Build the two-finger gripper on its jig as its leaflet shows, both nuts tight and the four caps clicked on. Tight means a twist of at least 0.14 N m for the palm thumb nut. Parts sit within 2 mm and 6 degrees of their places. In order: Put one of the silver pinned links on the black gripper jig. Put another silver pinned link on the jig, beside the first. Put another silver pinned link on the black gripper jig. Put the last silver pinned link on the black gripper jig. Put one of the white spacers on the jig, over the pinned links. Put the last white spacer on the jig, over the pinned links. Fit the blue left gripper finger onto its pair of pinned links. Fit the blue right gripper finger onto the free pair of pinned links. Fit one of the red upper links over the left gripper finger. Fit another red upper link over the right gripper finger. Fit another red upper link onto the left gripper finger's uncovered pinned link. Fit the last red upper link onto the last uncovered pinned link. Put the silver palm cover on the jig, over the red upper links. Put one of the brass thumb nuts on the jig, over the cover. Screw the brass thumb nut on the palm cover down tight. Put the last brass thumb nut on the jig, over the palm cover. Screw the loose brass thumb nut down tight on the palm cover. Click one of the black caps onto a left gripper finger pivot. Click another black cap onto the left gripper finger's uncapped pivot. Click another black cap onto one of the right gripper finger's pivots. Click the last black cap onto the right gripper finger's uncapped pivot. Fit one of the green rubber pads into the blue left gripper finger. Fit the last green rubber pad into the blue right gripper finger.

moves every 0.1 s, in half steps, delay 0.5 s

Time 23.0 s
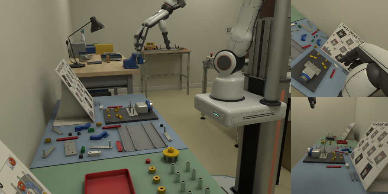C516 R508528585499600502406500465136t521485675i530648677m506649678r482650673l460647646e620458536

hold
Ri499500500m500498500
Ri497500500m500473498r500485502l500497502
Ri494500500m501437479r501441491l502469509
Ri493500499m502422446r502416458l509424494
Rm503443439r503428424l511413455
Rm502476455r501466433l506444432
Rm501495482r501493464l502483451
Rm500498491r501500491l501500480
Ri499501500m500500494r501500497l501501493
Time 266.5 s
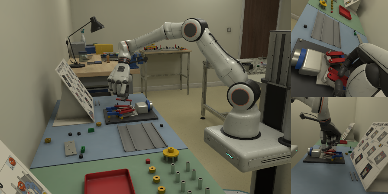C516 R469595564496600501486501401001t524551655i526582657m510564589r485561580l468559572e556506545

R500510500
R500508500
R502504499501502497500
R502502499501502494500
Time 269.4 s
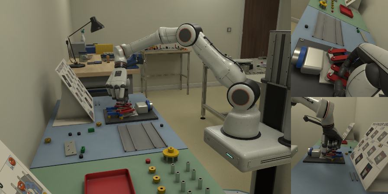C516 R469601565506600501485502401001t524550655i526582657m510564589r485561580l468559572e551511547

hold
R502488496i499503501
R502472496i499503501
R496458486500504500500m500499502r500500502l501500502
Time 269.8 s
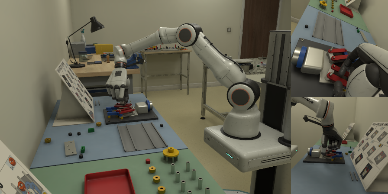C516 R469601565506600501485502401006t524547655i526585656m510564591r485560581l468558573e551511547

R486452471500510500500i500499500m500499507r500499503l502497504
R471460447500518500500t500501500m499498510r500498509l502498507
R459480424500526500500i500498500m499499510r500499506l501499504
R454500406498530501500m500500503r500500505l501500503
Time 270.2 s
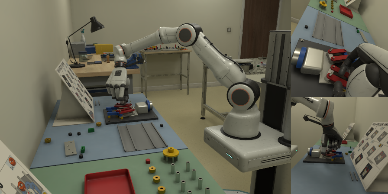C516 R469599565507600501485502401007t524547655i525587657m510564591r485560581l468558573e551511547

R454510399499532503500m500500503r500500503l501500502
R460510400500534504500m500500503r500500503l501500502
R463508398499534506500m500500503r500500503l500500502
R468506397499532506500m500501502r500499502l500500503
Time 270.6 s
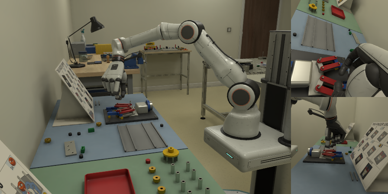C516 R464591556507600500475502403006t524547655i525587657m509562599r486558587l469556578e552508543

R468508394499532506500r500499502
R469506392500532507500m500500501l501500502
R469504392502532506500
R470504393500530504500
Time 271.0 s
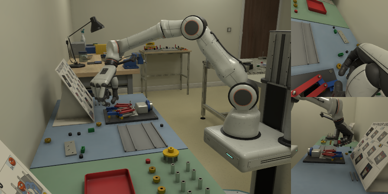C516 R454593535508600499452503412005t524548655i525586657m509561604r486558591l470556581e554503534

R469506392499530506500
R464506392499530506500
R462504392499528506500
R458506394500526504500
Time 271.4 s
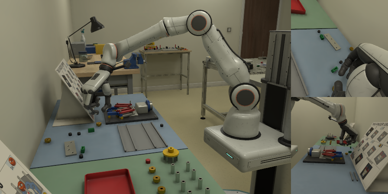C516 R446595512506600497432502426005t524548655i525586657m509562605r486558593l470556584e557499524

R459508395500524504500
R465510404500522504500
R476514425500516504500
R486514452499510506500
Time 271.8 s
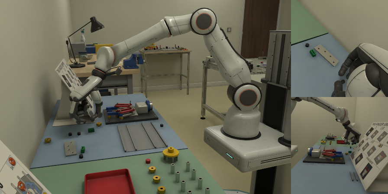C516 R438596488505600496417502444005t524548655i525586657m509561605r486558593l470556584e558497515

R493512478
R498510494499502503500
hold
hold
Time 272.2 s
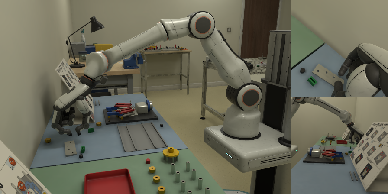C516 R430599467504600496409502459005t524548655i525586657m509561605r486558593l470556584e554501506

hold
hold
R501498502
R500498504
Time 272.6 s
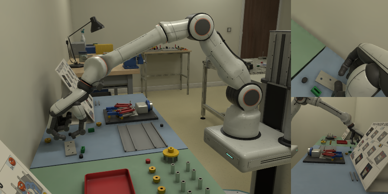C516 R428602463502600496407500462005t524548655i525586657m509561605r486558593l470556584e552502503

hold
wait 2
R501512502t500494499i499505499
R502528503t500489499i499510499
R502538503t499486501i498513499
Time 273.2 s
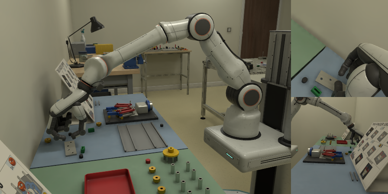C516 R428602463502600496407500462005t524548655i525586657m509561605r486558593l470556584e552502503

R501536502i499509500
R503526501t499495500
R503516501t500499499
R502504499
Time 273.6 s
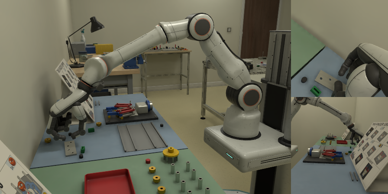C516 R428603463502600496407500462006t524547655i525587657m509561605r486558593l470556584e552503503

hold
hold
R501498502
Rt500505500i500497500
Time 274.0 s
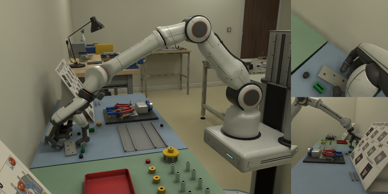C516 R428611463502600496407500462026t523533655i524599656m509561605r486558593l470556584e549505503

Rt501507500i501495500
hold
Ri501495500
Ri500495500
Rt500501500
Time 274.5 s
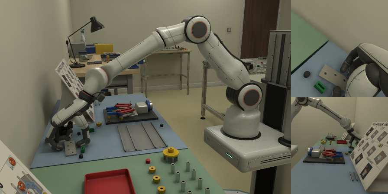C516 R428611463502600496407500462026t523533654i524599656m509561605r486558593l470556584e549505502

Rt500499499i500499499
Rt500503498i501497498m500500497r500500497l500500498
Rt500506497i501494497m500499495r500500496l501500496
Rt500507497i501493497r500500496l501501496
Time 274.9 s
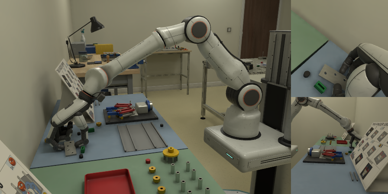C516 R428612463502600496407500462016t524540655i525594656m509561605r486558593l470556584e549505503

R503496501t501509497i501491497m500500495r500500496l501501496
R503490501m500500495r500500496l501501497
R501480502r500501496l501501497
R502468511m500500496r500501496l500501497
R506460525m500500496r500501496l500501497
R513462558501502502500
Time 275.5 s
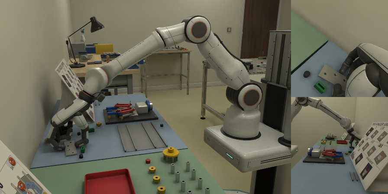C516 R428612463502600496407500462016t524539654i524592656m509561600r486557589l470556580e549505503

R521472589503504501500m500501496r500501496l500501497
R527480606
R532484610502502499500
R540484615504504500500m500502498r499502499l500501499
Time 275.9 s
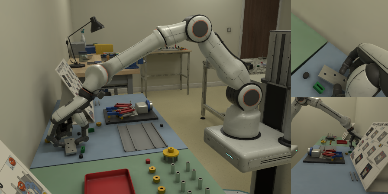C516 R428607465502600496407500462016t524539654i524592656m509561595r486558585l470558576e552502504

R546482613504504500500
R551482610503504498500
R555484605503504498500
R559484604504504500500
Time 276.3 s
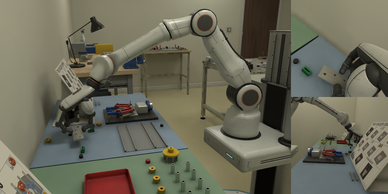C516 R432601481500600497407499464016t524539654i524592656m509562591r486559581l469559573e557498509

R564482604504504500500
R568482603503504498500
R573484603505504497500
R578482597505504497500
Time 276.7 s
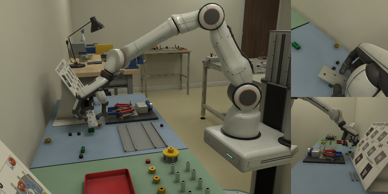C516 R441598506499600498406499467017t524539654i524592656m509564589r486560580l469560572e567493517

R579480587505504497500
R571486574
R558492558503502498500
R541500538503502498500
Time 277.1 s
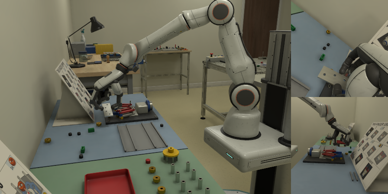C516 R454594529498600500405498470017t524539654i524592656m509564589r486561580l469560572e579488521

R526504522
R515508509
R508508505
hold
